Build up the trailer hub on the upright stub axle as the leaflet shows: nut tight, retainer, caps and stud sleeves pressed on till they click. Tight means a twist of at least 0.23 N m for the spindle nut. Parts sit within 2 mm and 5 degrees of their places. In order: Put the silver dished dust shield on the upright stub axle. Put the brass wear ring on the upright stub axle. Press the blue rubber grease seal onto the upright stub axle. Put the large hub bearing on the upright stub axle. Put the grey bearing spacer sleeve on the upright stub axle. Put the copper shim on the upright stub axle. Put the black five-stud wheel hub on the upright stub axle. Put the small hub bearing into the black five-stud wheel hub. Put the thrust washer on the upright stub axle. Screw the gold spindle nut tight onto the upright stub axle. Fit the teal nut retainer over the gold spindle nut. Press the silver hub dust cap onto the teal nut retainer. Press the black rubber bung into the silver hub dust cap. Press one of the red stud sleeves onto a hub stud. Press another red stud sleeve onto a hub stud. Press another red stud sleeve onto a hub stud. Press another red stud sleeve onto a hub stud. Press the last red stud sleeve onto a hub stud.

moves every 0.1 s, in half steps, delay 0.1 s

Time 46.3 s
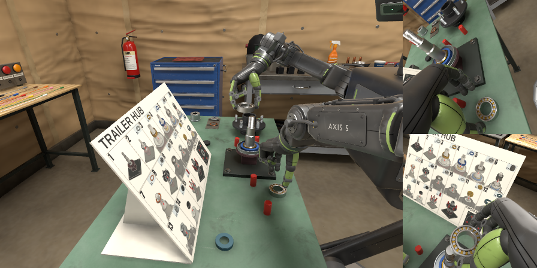C526 R536556413503588452401498490034t515513624i515578625m506545563r490542556l478541551e591530508 L552591374500600500512500401053t515487625i524419625m506419626r490460566l479461560e566520279

R518502482
hold
R504498500
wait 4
R502498502 L502498502
hold
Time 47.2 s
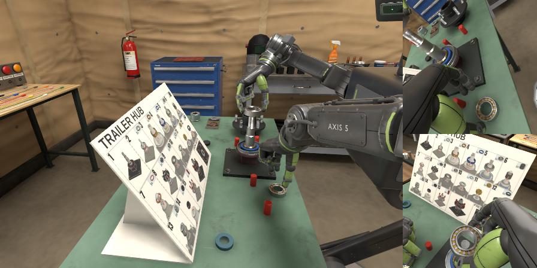C526 R538557411504587452401498489034t515513624i515578625m506545563r490542556l478541551e590530508 L552591374500600500512500401053t515487625i524419625m506419626r490460566l479461560e566520279

hold
hold
R500510500
R500526498
R502542498
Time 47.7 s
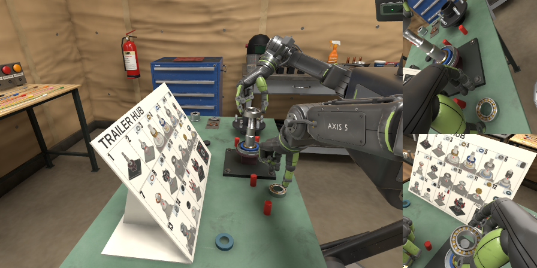C526 R538560411504587452401498489034t515513624i515578625m506545563r490542556l478541551e590531508 L552591374500600500512500401053t515487625i524419625m506419626r490460566l479461560e566520279

R502552500
R502552500
R504546500
R502536500500500500500
R502528502
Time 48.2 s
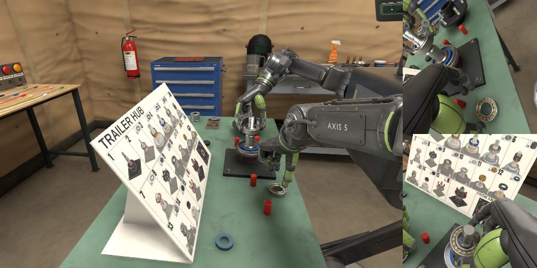C526 R538574410504587452401498488034t515513624i515578625m506545563r490542556l478541551e589538509 L552591374500600500512500401053t515487625i524419625m506419626r490460566l479461560e566520279

R502530502e500508500
R502534500
R504534500
R504528500
R502514502
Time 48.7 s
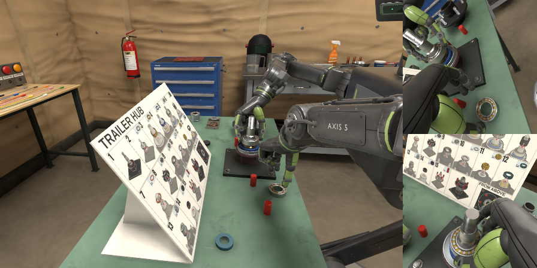C526 R538583410504587452401498488034t515513624i515578625m506545563r490542556l478541551e589542509 L552591374500600500512500401053t515487625i524419625m506419626r490460566l479461560e566520279

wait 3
Rt501509499i501491499r500501500
R502496500t500503500i500497500
Rt500499500i500501500r500499500
R502492500t500497500i500503500r500499500
R497476506t500496500i500504500
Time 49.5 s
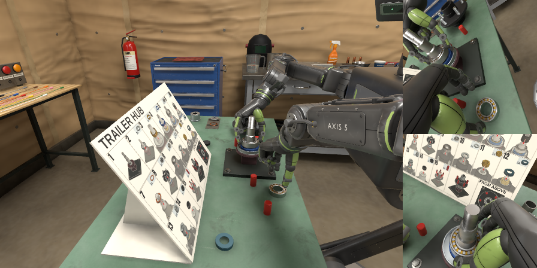C526 R538583411504587452401498488036t515511625i515580625m506545563r490542556l478541551e589542509 L552591374500600500512500401053t515487625i524419625m506419626r490460566l479461560e566520279

R487462517
R467460539t500499500m500499502r500500501l500499501
R449462557502500500500i500501500m500499505r500498503l501498503
R438470568m500500506r500499506l500498505
R434478568502500502500m500500506
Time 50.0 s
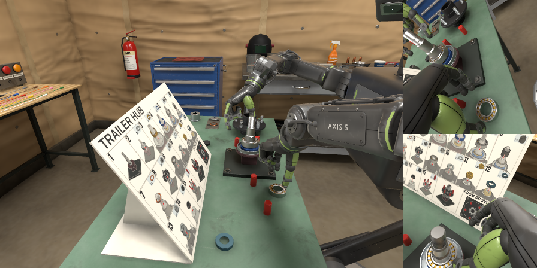C526 R527574422504588453401498488040t515509625i515583625m506544567r490540560l479539554e593540512 L552591374500600500512500401053t515487625i524419625m506419626r490460566l479461560e566520279

R428488565504500502500m500500506r500500503
R421498557m500499505r500500502l501500502e485498491
R416510546504500502500r500500502
R413518538r500500502l500500502
R412526528502500502500r500500502l500500502
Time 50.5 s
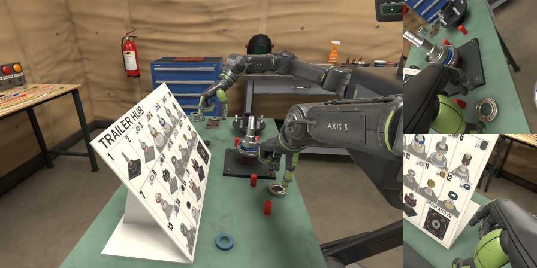C526 R504575437504589455401498488039t515509625i515583625m506544574r490540564l479539558e588541509 L552591374500600500512500401053t515487625i524419625m506419626r490460566l479461560e566520279

R412530524504500502500r500500502
R415534520504502504500
R423536517504502504500l500500501
R447536511
R472532504
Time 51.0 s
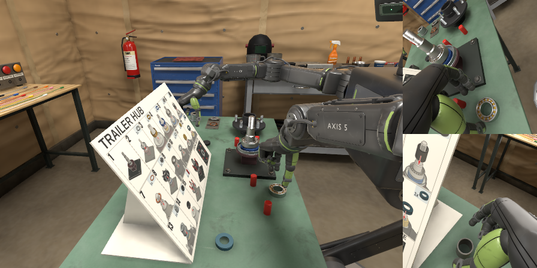C526 R483585443504590458401498488039t515509625i515583625m506544574r490540566l478539560e575547499 L552591374500600500512500401053t515487625i524419625m506419626r490460566l479461560e566520279

R492518503
R500504500
R502498500
hold
R502500500t500504500i501495500
R502514500
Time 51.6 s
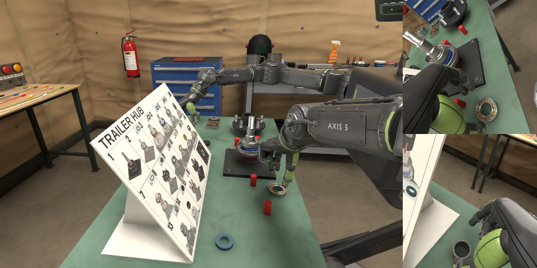C526 R481588443503591458401498488039t515509625i515583625m506544574r490540566l478539560e574548498 L552591374500600500512500401053t515487625i524419625m506419626r490460566l479461560e566520279

R504530500t499504500i500495500
R504542500t500504500i500497500
R504544500
R504536500t500500499
R502526500t500504499i500494499m500500499r500500499l501500499e498504498
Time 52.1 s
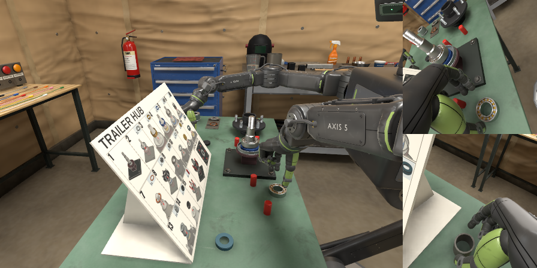C526 R482597443503591458401498488030t515515625i515577625m506544574r490540566l478539560e575553498 L552591374500600500512500401053t515487625i524419625m506419626r490460566l479461560e566520279

R502512500t500499500i500499500m500500501r499500500l501500500e498498498
Rt500505500i500496500m500500499l500500499e498502498
Rt500500501i500503500m500500501r500500501l500500501
Ri500502500 L502500500
Rt500504500i500496500
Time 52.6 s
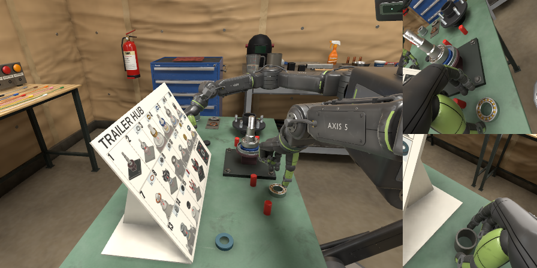C526 R482600443503591458401498488027t515517624i515575625m506543574r490540566l479539560e575553498 L552591374500600500512500401053t515487625i524419625m506419626r490460566l479461560e566519279

Rt500506500i500496500
Ri500496500
Rt500505500i500496500l500500499
Rt500499500
Rt500503499i500498499
Rt500507499i500494499m500500498r500500498l500500499
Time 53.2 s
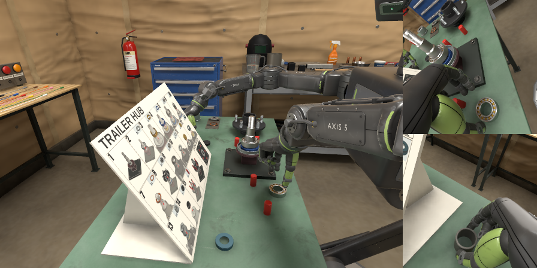C526 R482600443503591458401498488021t515522624i515571625m506543574r490540566l479539559e575553498 L552591374500600500512500401053t515487625i524419625m506419626r490460566l479461560e566519279

Rt501513497i501491498m500500497r500500497l501500497
R502494500i501490498m500500497r500500497
R504480498t501512498i502489498m500500497r500500497l501501497
R510460497m500500497r500500497l501501497
R525440492m500500497r500500497
R541426486m500500497r500500497l500500498
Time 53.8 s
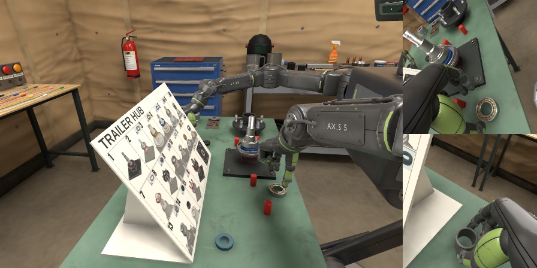C526 R483595442503591458401497488018t515524624i516571625m506544569r490540561l479540555e576550500 L552591374500600500512500401053t515487625i524419625m506419626r490460566l479461560e566519279

R557418483500500498500
R564416480m500500497r500501497l500500498
R568418478
R568418476m500500497l500501498e534456519
R570418474m500501498r499501498
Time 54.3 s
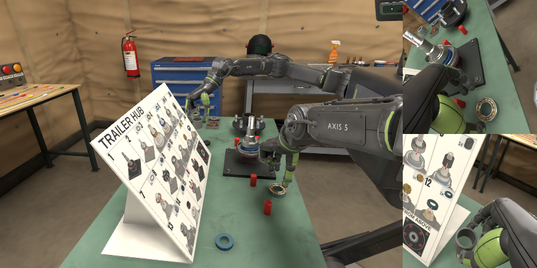C526 R499573437502591458401498489018t515524625i516571625m506544565r491541558l479540552e585538506 L552591374500600500512500401053t515487625i524419625m506419626r490460566l479461560e566520279

R572422471
R575430463
R578442455
R581460443
R580476435
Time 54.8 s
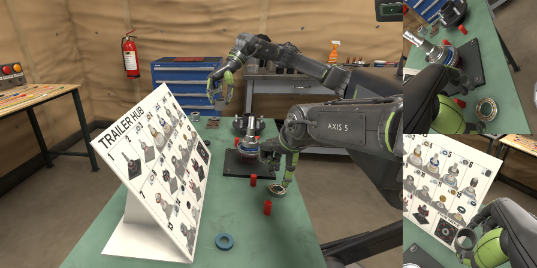C526 R519555427502591458401497489019t515524625i516571625m506545563r490542556l478541551e591530508 L552591374500600500512500401053t515487625i524419625m506419626r490460566l479461560e566520279

R574488433
R567496440e493472485
R550502453e493476487
R533504469
R517504486
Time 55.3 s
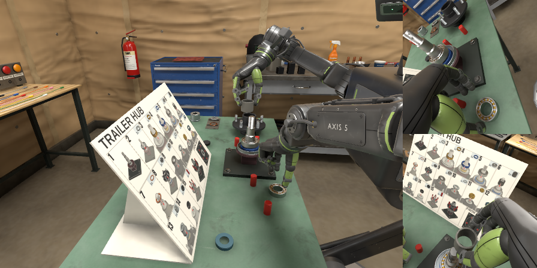C526 R536553411503591458401498489019t515524625i516571625m506545563r490542556l478541551e589524505 L552591374500600500512500401053t515487625i524419625m506419626r490460566l479461560e566520279

R508500497
hold
hold
R504512502
R504530502
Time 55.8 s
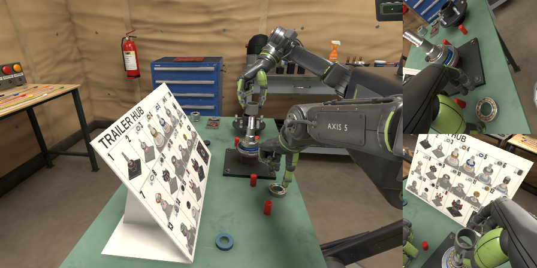C526 R538555410503591458401498488019t515524625i516571625m506545563r490542556l478541551e589525505 L552591374500600500512500401053t515487625i524419625m506419626r490460566l479461560e566520279

R504546502
R504554502
R502554502
R502548500
R504538500
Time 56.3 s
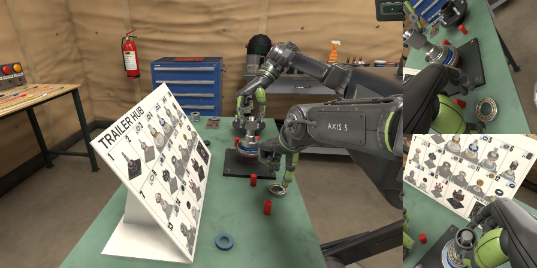C526 R538569411503590458401498488019t515524625i516571625m506545563r490542556l478541551e588531507 L552591374500600500512500401053t515487625i524419625m506419626r490460566l479461560e566520279

R504530500500502500500t502511497i500488497m500501499r500501499l500501500
R502528500e498506500
R502526500
R502512500
R502502502
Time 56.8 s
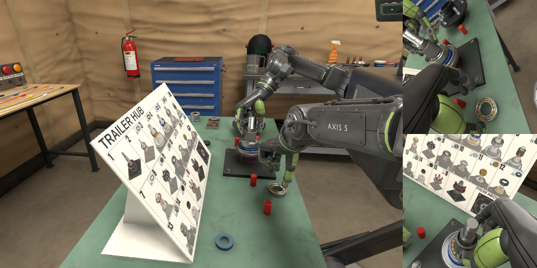C526 R538577411503590457401498489019t516524624i514570625m506546563r490543556l478542551e588534507 L552591374500600500512500401053t515487625i524419625m506419626r490460566l479461560e566520279

hold
hold
Rt500509499i501492499
R502496500t500503500i501497500
Rt500499500i500501500
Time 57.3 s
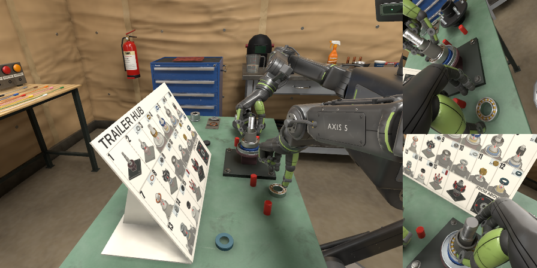C526 R538577411503590457401498489020t516523625i514571625m506546563r490543556l478542551e588534507 L552591374500600500512500401053t515487625i524419625m506419626r490460566l479461560e566520279

R502492500t500497500i500503500
R502476504t500496500i500503500
R501462510
R499454530m500499504r500498502l500499501
R497452551i500501500m500498507r500498506l501498505
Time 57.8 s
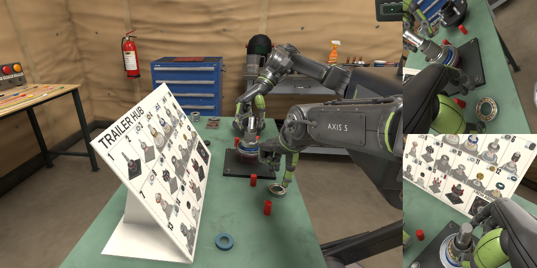C526 R537570414503591458401498489026t516519625i514574625m506545563r490542556l478542551e591532509 L552591374500600500512500401053t515487625i524419625m506419626r490460566l479461560e566520279

R496454563t499499500m500498507r500499505l500499504
R496458567m500499507r500500503l501498504
R495464557r500500505l501498503
R496474543500498500500m500500503l501499503
R498486522r500499503
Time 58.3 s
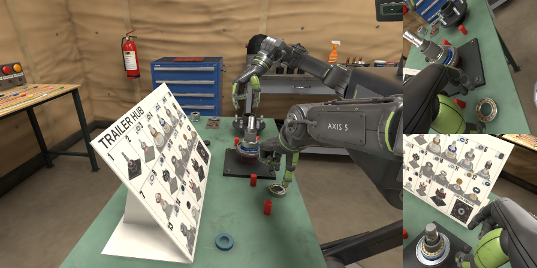C526 R536560430503591458401498489026t515518625i514575626m506543573r490540564l479538557e603533515 L552591374500600500512500401053t515487625i524419625m506419626r490460566l479461560e566520279

Rr500500502l500500501
Rl500500501
hold
Rl500501501
R502498500
Rt500499500i501502500
Rt500493501i500509501
Rt500482501i500520501
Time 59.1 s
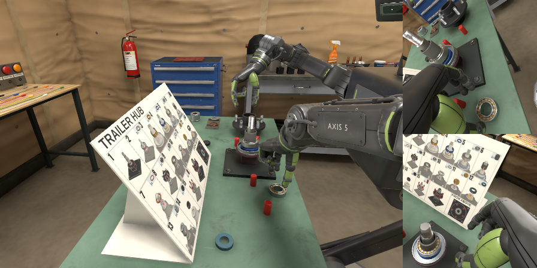C526 R536559431503591458401498489027t515518625i515577626m506543574r490540566l478539560e603534515 L552591374500600500512500401053t515487625i524419625m506419626r490460566l479461560e566520279

Rt500475499i500522499m500500501
Rt500477497i501520497
hold
hold
hold
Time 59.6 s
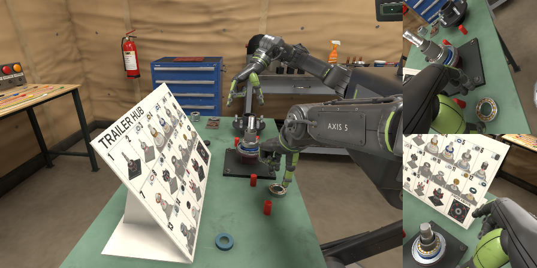C526 R536559431503591458401498489070t515489623i515605624m506543574r490540566l478539560e603534515 L552591374500600500512500401053t515487625i524419625m506419626r490460566l479461560e566520279

hold
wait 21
R492506523502510500500t500514502i499493502
R482516548506520497500t500517500i499489502e517502507
R476524566508528495500t500516497i500487501e521502508
R469526577510532495500t500511490i500488496
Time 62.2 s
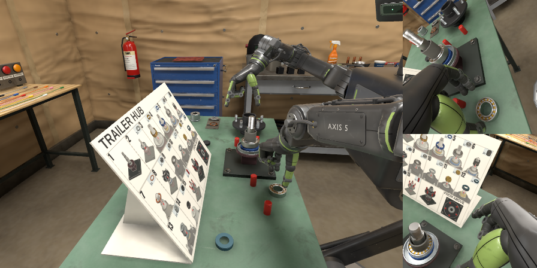C526 R533562438500592460400500499053t515502624i515596626m506543574r490540566l478539560e606534517 L552591374500600500512500401053t515487625i524419625m506419626r490460566l479461560e566520279

R465528583510534495500t501511484i500490491
R467530583512536495500t501507488i501488483
R467528583512536497500t500505492i501491486
R467530583512536497500t500503498i500500501m500500499r500500499
R467534581512536495500t500507498i500499504m500500497r500500497l501500498
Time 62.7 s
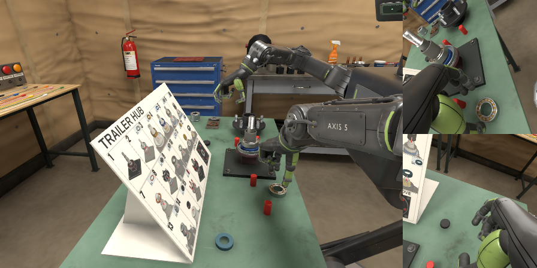C526 R523570461492595470405502532030t516516608i516577609m506543574r490540566l478539560e609537518 L552591374500600500512500401053t515487625i524419625m506419626r490460566l479461560e566520279

R469538579512534495500t500500501i500500498m500501500r500499500l501500500
R473548575512534495500t500501500i501495493m500501500r500500499l500500499e490502497
R474556571512536495500t500502500i501495494m500500497r500501498l500500498
R478562564512536497500t500500499i500502501m500500501r500500501l500500501
R485566554512532497500t500498499i500502500r500500502
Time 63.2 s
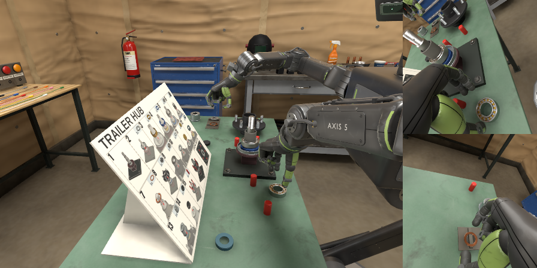C526 R514584483489598483421502562025t516520607i516574607m506544572r490541564l479539558e605539517 L552591374500600500512500401053t515487625i524419625m506419626r490460566l479461560e566520279

R491558535508522497500
R496546518504510500500
R501524506502504500500
hold
hold
